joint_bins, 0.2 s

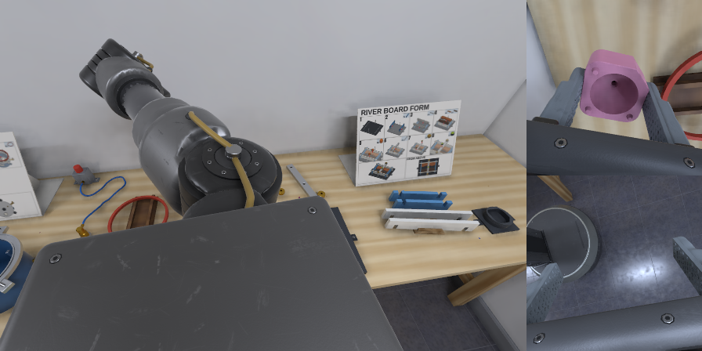R joints 106 63 -105 126 -56 15 73, 435 -262 314, 6 50 -87, 99 -11 0, 110. L joints 81 119 -139 55 -40 33 16, -133 819 128, 0 0 -100, -39 -92 0, 56. Torso joints 846. Base. Head 77 46. Camera 68 79 744, 15 68 -72, 98 -22 0

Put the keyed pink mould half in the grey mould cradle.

128 128 128 128 128 128 128 255 125 129 135 136 126 122 131 106 128 128 128 128 128 128
